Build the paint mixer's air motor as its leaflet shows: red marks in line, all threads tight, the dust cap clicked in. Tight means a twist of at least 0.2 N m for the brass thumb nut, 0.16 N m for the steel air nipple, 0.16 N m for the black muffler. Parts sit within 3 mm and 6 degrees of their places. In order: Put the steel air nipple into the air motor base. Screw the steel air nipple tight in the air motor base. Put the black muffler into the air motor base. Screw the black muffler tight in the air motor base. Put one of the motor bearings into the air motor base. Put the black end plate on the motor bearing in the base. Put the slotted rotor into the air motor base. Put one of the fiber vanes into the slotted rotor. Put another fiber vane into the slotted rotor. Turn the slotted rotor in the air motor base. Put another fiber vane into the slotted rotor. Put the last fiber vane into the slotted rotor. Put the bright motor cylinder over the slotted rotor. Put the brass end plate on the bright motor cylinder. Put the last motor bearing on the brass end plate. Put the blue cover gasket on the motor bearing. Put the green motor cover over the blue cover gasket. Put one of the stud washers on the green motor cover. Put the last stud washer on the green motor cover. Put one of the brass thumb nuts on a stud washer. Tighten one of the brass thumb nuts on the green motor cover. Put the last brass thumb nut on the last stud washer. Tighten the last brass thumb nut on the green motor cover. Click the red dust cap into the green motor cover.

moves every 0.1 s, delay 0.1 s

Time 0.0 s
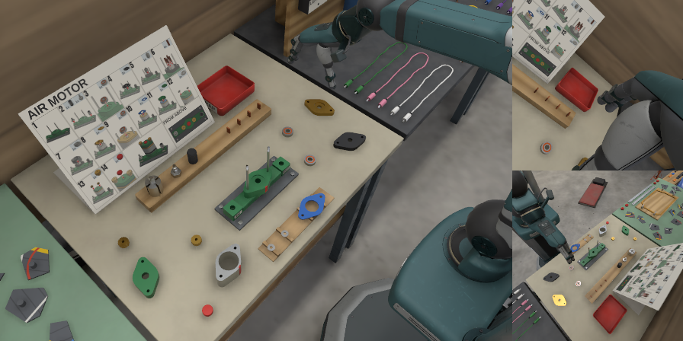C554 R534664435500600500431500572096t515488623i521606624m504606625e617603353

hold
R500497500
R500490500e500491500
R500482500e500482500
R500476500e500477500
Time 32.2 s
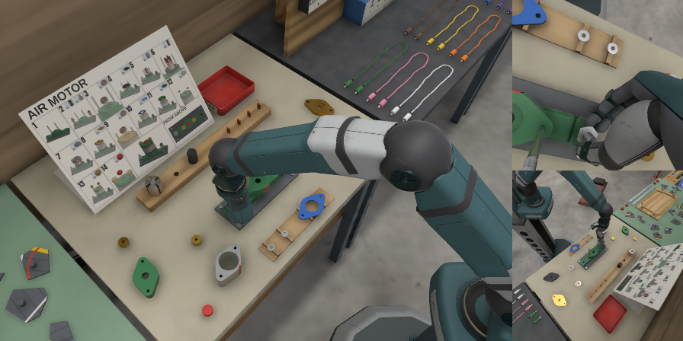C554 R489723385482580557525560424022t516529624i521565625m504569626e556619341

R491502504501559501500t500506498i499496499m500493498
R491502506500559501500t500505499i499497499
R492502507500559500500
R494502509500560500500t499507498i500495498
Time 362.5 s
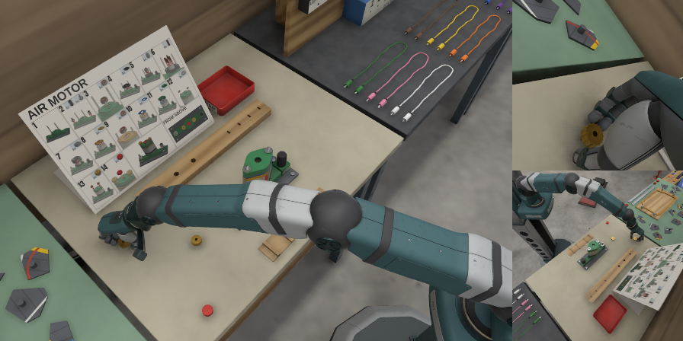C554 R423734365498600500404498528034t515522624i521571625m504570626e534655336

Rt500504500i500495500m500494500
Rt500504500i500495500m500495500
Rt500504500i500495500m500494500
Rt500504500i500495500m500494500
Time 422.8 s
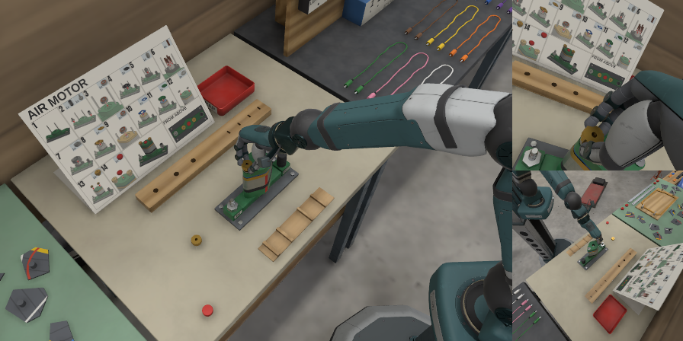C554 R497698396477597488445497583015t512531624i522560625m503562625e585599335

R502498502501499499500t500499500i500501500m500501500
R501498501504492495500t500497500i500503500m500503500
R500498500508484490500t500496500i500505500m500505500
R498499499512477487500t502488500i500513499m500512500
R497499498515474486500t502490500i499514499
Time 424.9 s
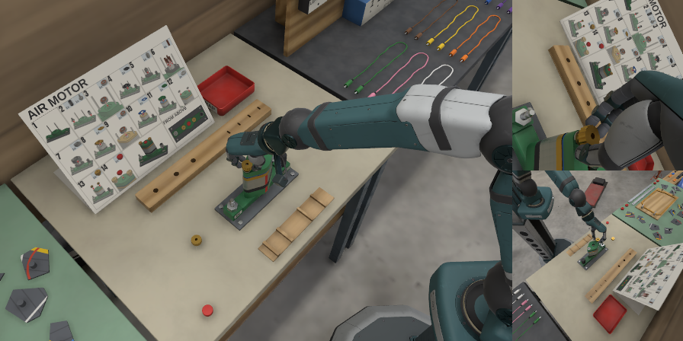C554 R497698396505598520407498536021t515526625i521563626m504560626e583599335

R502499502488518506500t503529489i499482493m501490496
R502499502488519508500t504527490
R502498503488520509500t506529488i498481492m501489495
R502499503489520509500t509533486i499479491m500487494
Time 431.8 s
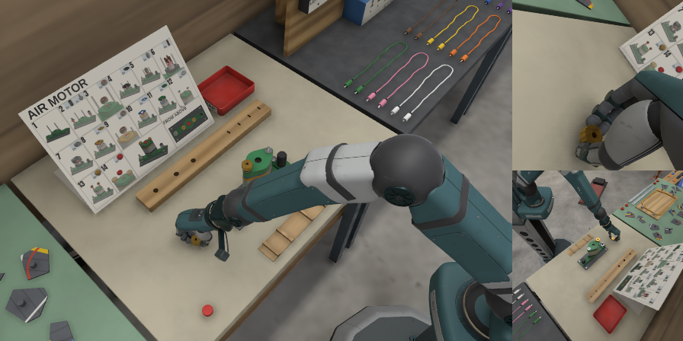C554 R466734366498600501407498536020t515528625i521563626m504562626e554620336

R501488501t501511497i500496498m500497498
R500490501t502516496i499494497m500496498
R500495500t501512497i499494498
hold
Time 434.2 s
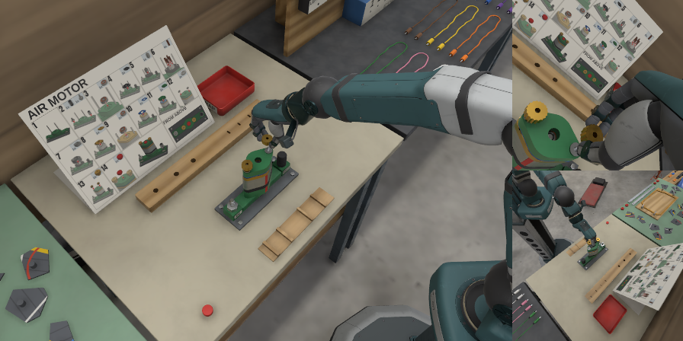C554 R509690408497600501429498570017t515530624i521562625m504562625e590597336

R502510502
R500507501500500500500
hold
R500500500
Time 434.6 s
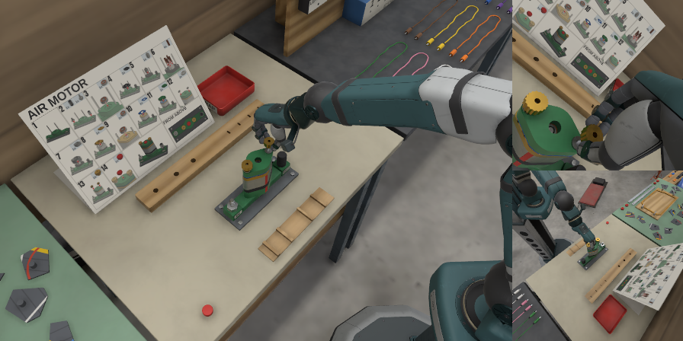C554 R510694409498600501429497571017t515530624i521562625m504562625e589598337

hold
hold
R500500501
R499501502
hold
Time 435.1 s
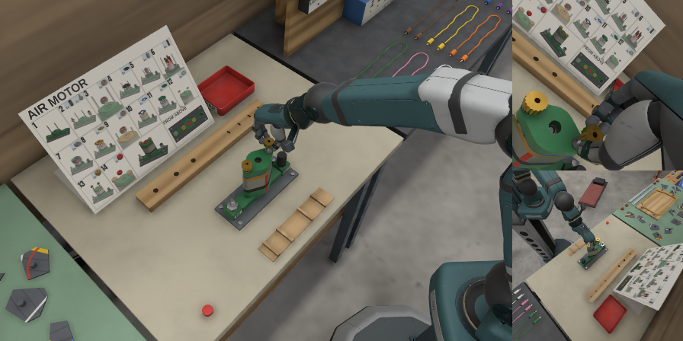C554 R510694409497600501429497571017t515530624i521562625m504562625e589598337

R500501501
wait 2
R500500499
R500500498
R499500498
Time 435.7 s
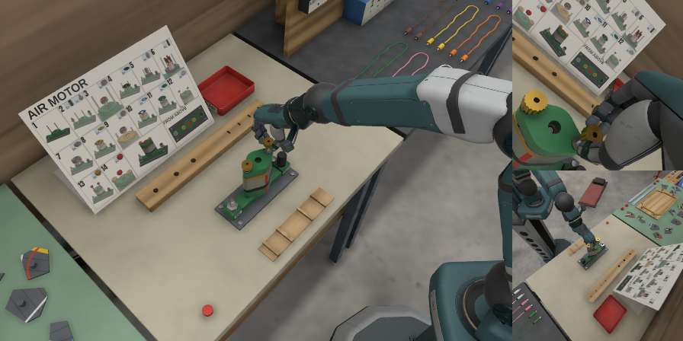C554 R510695409497600501429497571017t515530624i521562625m504562625e588598337

R499501499
R499503500
R499504500
hold
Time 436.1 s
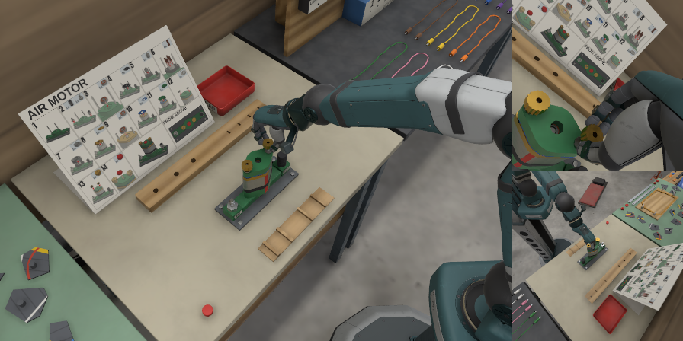C554 R509695409497600501429497570017t515530624i521562625m504562625e588598337

hold
R500501500
R500499500
R500500501
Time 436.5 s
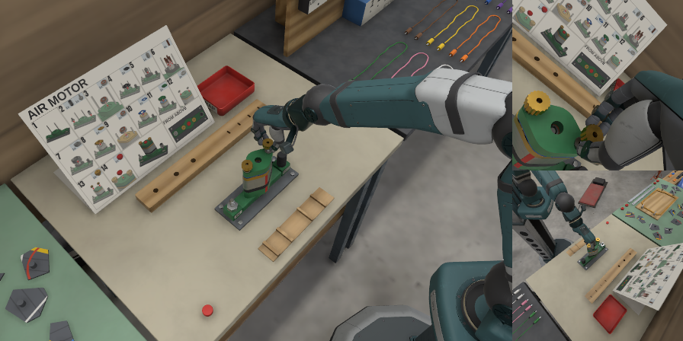C554 R509695409497600501429497570017t515530624i521562625m504562625e588598338

R501500501
hold
hold
hold
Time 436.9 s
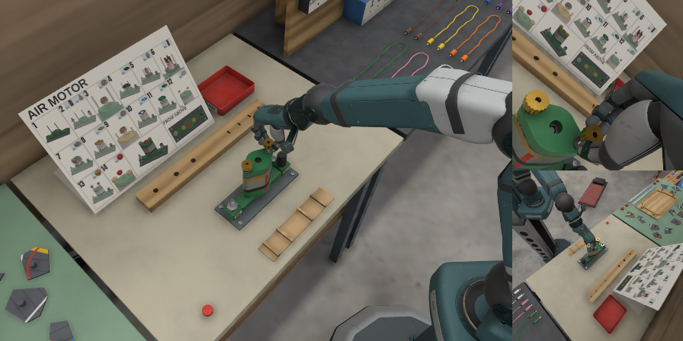C554 R510695409497600501429497571017t515530624i521562625m504562625e588598338

R500501501
hold
R499502500
R499502500
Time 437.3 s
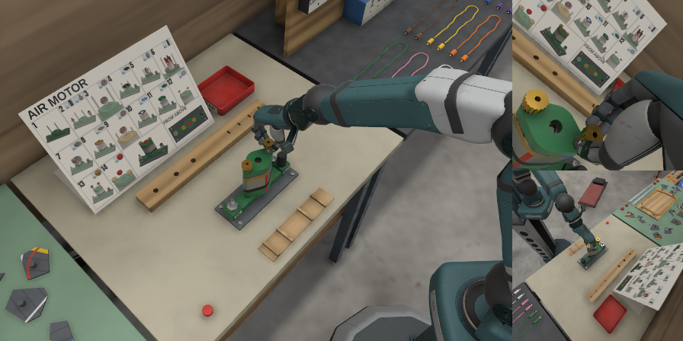C554 R510696409497600501429497571017t515530624i521562625m504562625e588598338

hold
hold
hold
R500503499
R501506499500501501500
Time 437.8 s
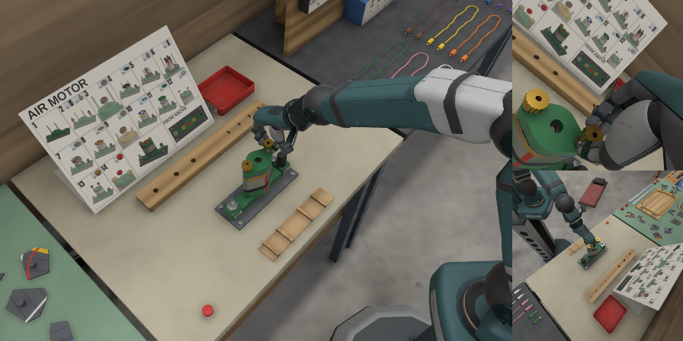C554 R509696409497600501429497571017t515530624i521562625m504562625e588599338

R501505500497507504500
R501502501493514508500
R502501501491518510500
R502502501491519512500
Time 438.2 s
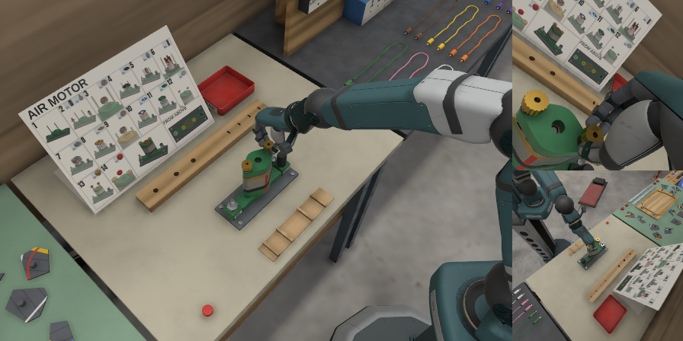C554 R510698409492600497436497577017t514530624i521562625m503562625e588599338

R502502501492519513500
R503502501493518514500
R503502501494517514500
R503501500495515513500
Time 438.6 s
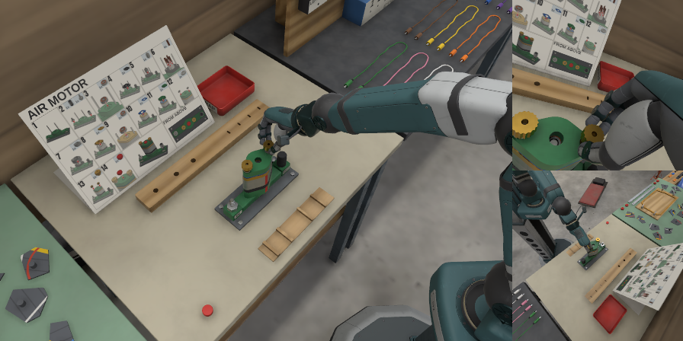C554 R510698409472596491459497591017t514530624i521562625m503562625e589598338

R502501500497509509500
hold
R500501500499501501500
hold
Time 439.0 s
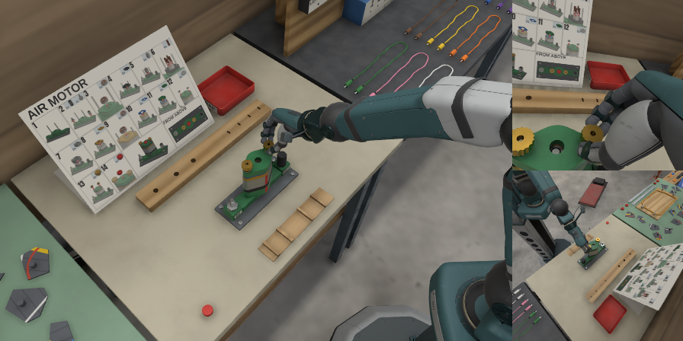C554 R510698409459591492473497596017t514530624i521562625m503562624e590597337

hold
R499499500t502511497i499493498m501496499
R499498500500498498500t501504499i500498499m500499499
R496497501498491488500t500499500i500501500m500501500
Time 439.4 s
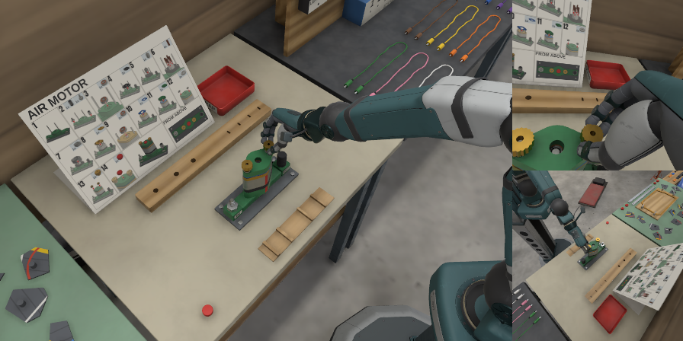C554 R510698410459591491473497596017t514530624i521562625m504561624e590598337

R493496501496482478500
R491496501496474471500t499498500i500503500m500503500
R491497501495467469500t500500499i500501500m500501500
R491497500495463471500t500495499i500507500m500507500
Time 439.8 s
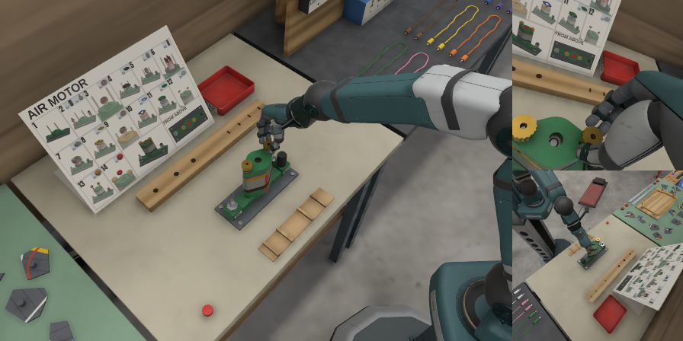C554 R509697410488598482454511588022t515527625i521564625m503563625e586600341

R491498500493461473500t500497500i500504500m500504501
R492498499491460475500i500503500
R494499498489459477500t501501500i500499500m501500500
R496500496491456482500t501506499i500496499m501499499
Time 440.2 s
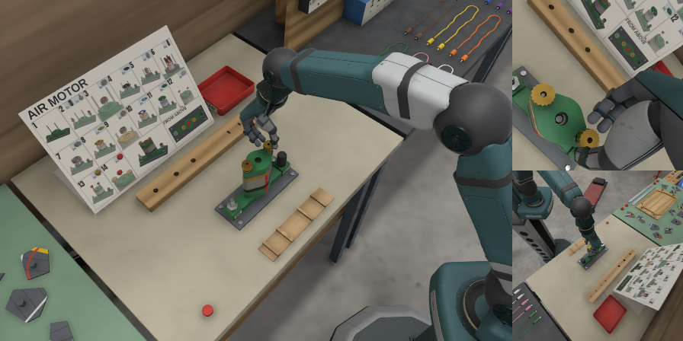C554 R508695410542589481423546545031t514523624i521569625m503568625e571614353

R498502494493454487500t501506500i500496500m501495500
R500503493496455493500i500496500
R501504494498460497500t500503501
R502502496500475500500t500503500i500496500m500495500
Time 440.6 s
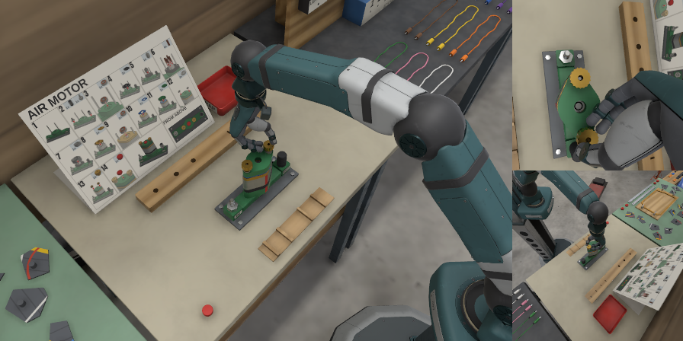C554 R508696409560580504420560495021t515528624i521565625m504565625e565619355

R501501499500493500500t500504500i500496500m500495500
R499500503500514500500t500505500i500496500m500498500
R499500506500531500500i500496500m500501500
R500500508500544500500t499504500i500501500
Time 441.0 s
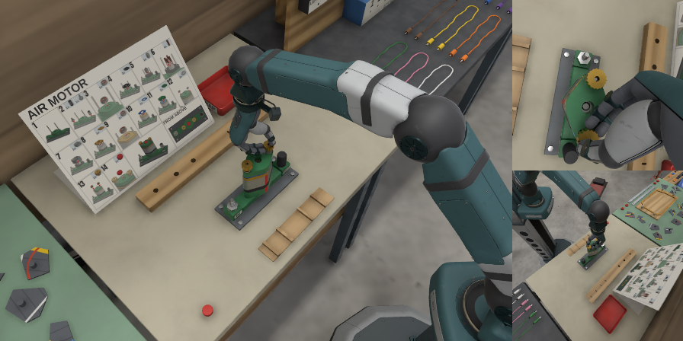C554 R508696408559580512422560484014t516532624i521561625m504561626e565619354

R502500508500552500500t500505500
R503500509500556500500t500501500i500499500m500499500
R504500508500556500500t501505498i499494499m500497499
R506501507500556500500t501505498i499493499m500496499
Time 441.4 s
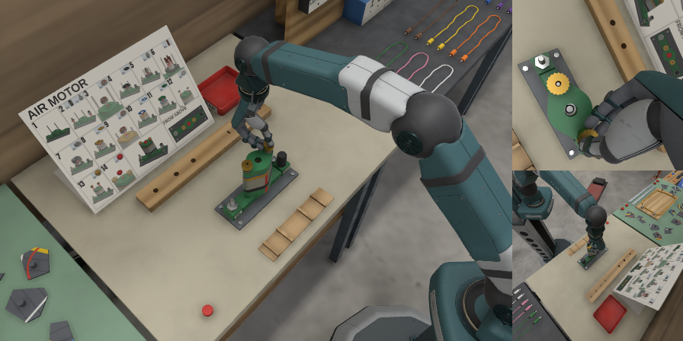C554 R508696410553580471430560537012t515535625i522562625m504563626e566621357

R507501506500556500500t501506498i499493498m500496499
R509500504500556500500
R509500501500556500500
R510500500500556500500
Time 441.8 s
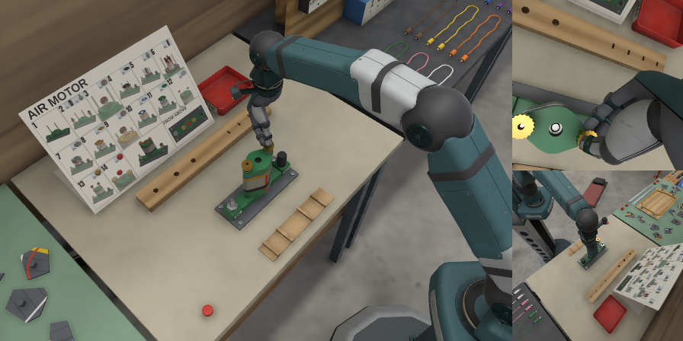C554 R509696412517580442478561576008t515537624i521559625m504561625e570618358

R509500498500556500500
R509501497500556500500
R508501495500556500500
R507501494500556500500
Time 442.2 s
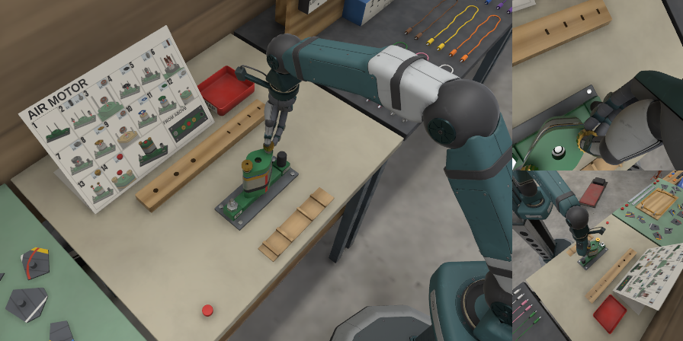C554 R510696412470580447539560569007t515537624i521559625m504560625e575612355

R506501492500556500500
R504501491500556500500
R503501491500555500500
R501501492499549500500
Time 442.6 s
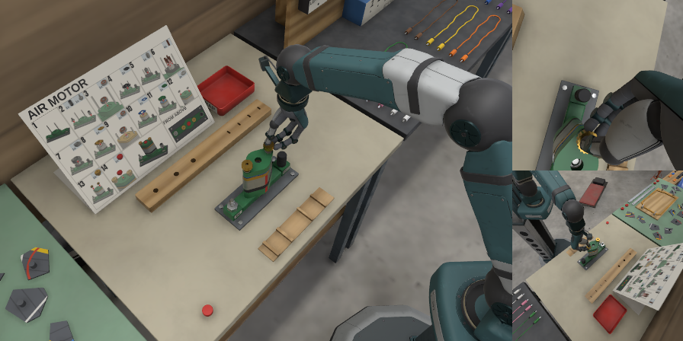C554 R512696411441580485577561521006t515537624i521557625m504560625e579607349

R499501493499540499500
R498501495499524499500
hold
R498502500500501500500
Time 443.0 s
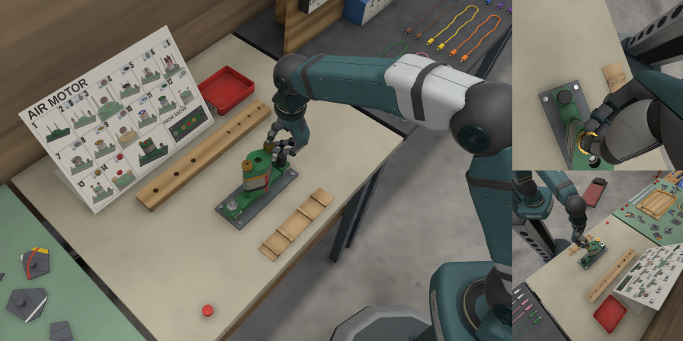C554 R513696410443580518576560476005t515538624i521556624m504560625e579605346

hold
hold
R498500500t501503499i500499500
R498499500500497500500t500501500m500499500
R498498502500484500500t500499500i500501500m500501500
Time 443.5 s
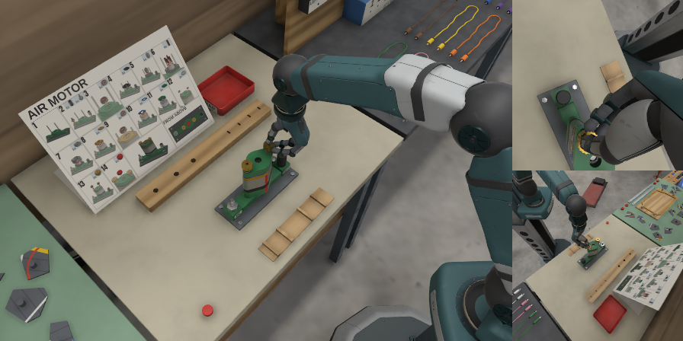C554 R513696410443580519576560475005t515538623i521557625m504560625e579605346

R498497505500469500500t500496500i500503500m500503500
R497498508500456500500t500494500i500504499m500505499
R497498509500448500500t500490501i500509500m500509500
R496499508500444500500t500491501i500509500m500507500
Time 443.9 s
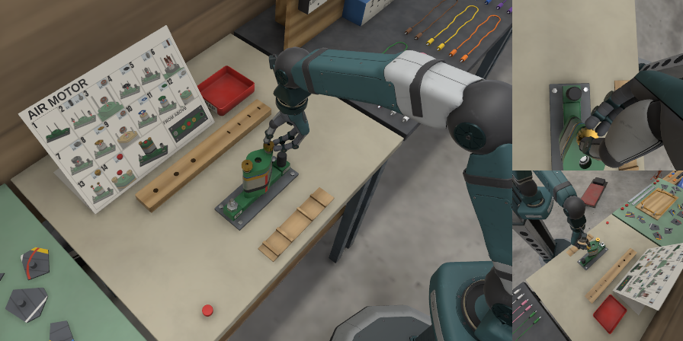C554 R512695411442580485577560520016t515533624i521563625m504565625e579607349

R495500507500444500500m500503500
R494500506500444501500t500496500i500502500
R493500504500444501500m500499500
R492500502500444501500
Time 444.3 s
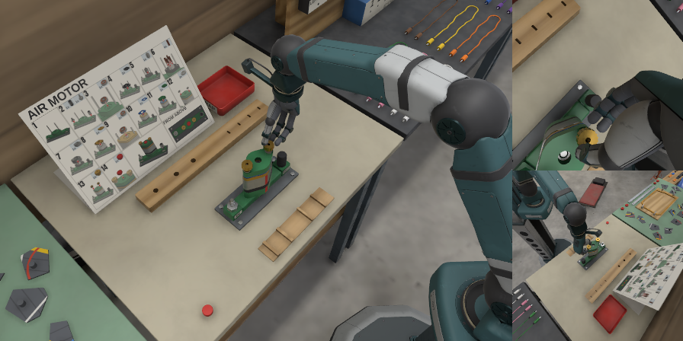C554 R511695412465580451547560565027t515526624i521569625m504569625e577610353

R491500500500444501500
R491500499500444501500
R492499497500444500500
R493499496500444500500
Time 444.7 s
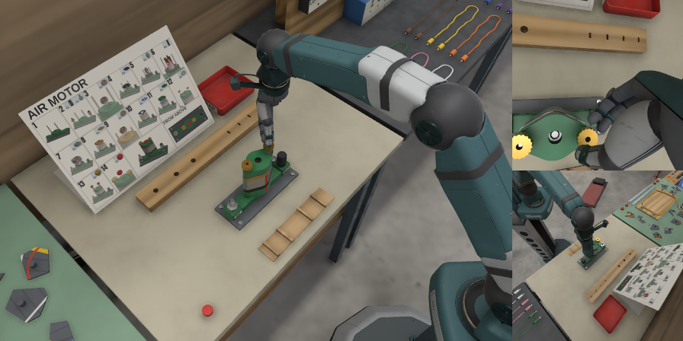C554 R509695411510580440486561578028t515525624i521569625m504568625e572616357

R493499494500444500500
R494500494500444500500
R496500493500444500500
R498502493500444500500
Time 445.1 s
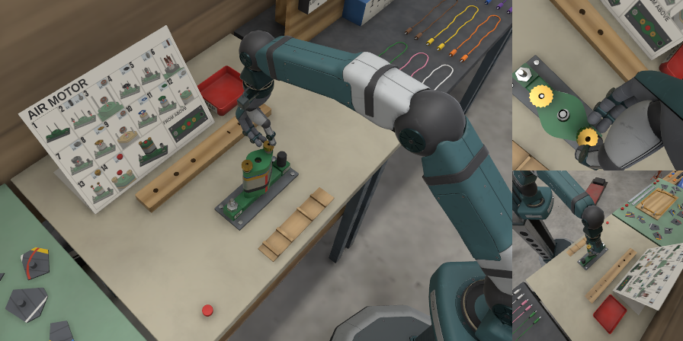C554 R508695410550580466434561545028t515525624i521569625m504568625e567620358

R499503492500445500500t500505500i500497500m500495500
R500504492500451500500
R501503493500460500500i500496500m500495500
R501502496500476500500t500504500i500496500m500495500
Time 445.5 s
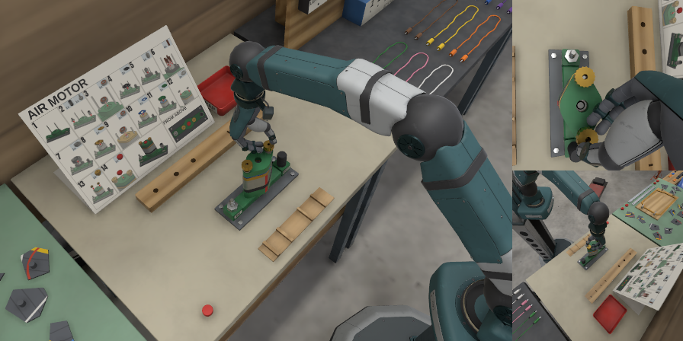C554 R508696409560580508421560490021t515529624i521566625m504564625e565620355

R500501499500493500500t500504500m500495500
R499500503500513500500i500496500m499500500
R500500505500530500500t500504500i500496500m500501500
R501500507500544500500t500504500i500496500
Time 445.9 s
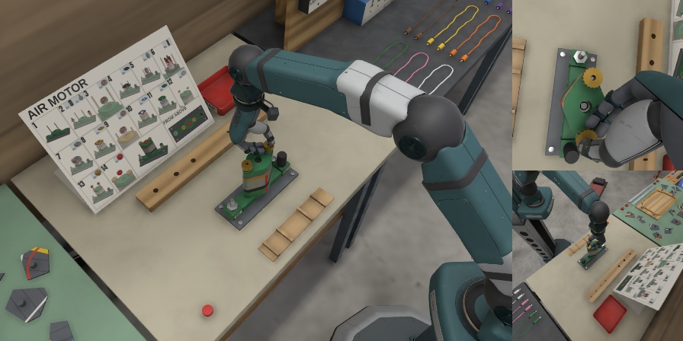C554 R508696409560580509421560488013t515533624i521562625m504561625e565619354

R501500508500552500500t500504500i500501500
R502500509500556500500t501502499i500498499m500498499
R504500509500556500500t501505498i500496499m500496499
R506500507500556500500
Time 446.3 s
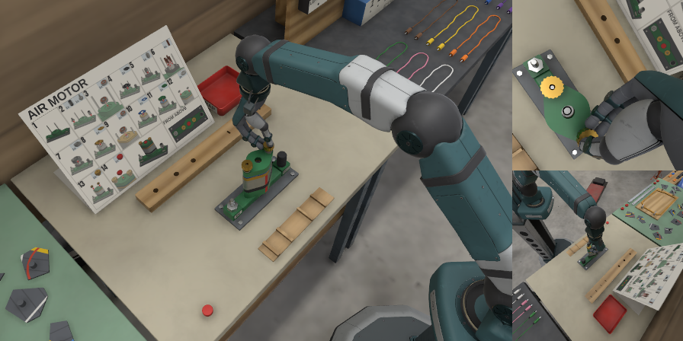C554 R508696410550580466434560544011t515536624i521561625m504562625e566621357

R506500505500556500500i499495499
R507500504500556500500t501504499
R508501502500556500500
R509501500500556500500i500498499m500498499
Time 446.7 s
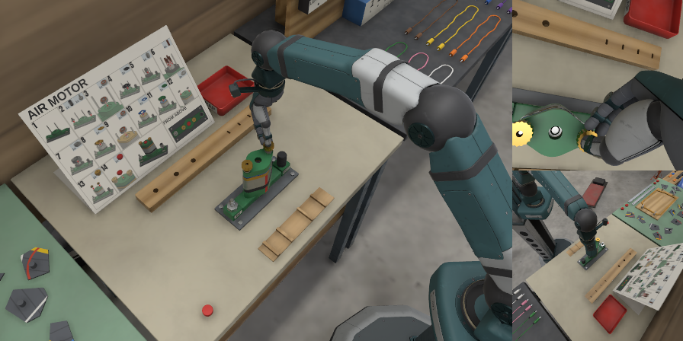C554 R509696412511580440485561578006t515538623i521559625m504560625e570618358

R509501498500556500500
R509501497500556500500
R508500495500557500500
R507501494500557500500
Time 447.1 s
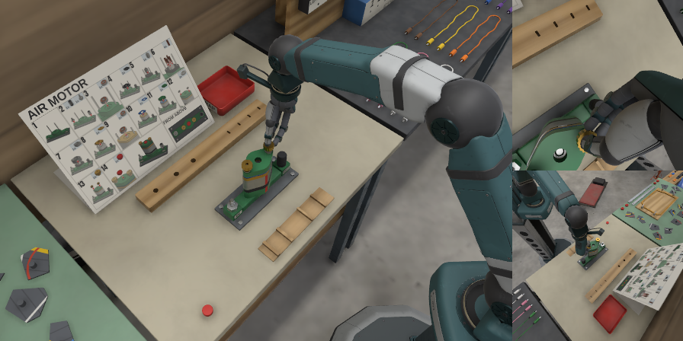C554 R511696412460580455552560560006t515538623i521558624m504560624e577610353

R506501492500556500500
R504501491500556500500i500499500
R501501491500554500500
R500501492499549500500
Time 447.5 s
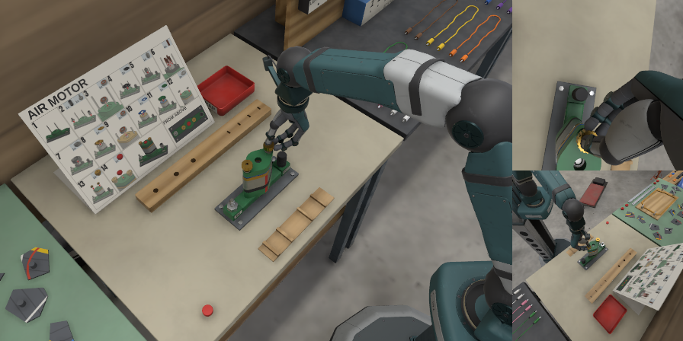C554 R512696411440579491578561513006t515538623i521558624m504560624e579607349

R499501493499540499500
R498501496499524500500
R498501498500509500500
hold
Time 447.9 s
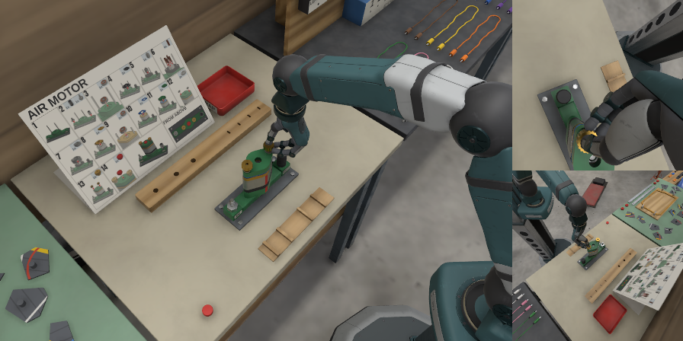C554 R512696410443580519576561475006t515538623i521558625m504560624e579605346

hold
R499500501t500501500m500499500
R499499501500497500500t499500500i500499500m500499500
R499498503500484500500t500498500i500502500m500502500
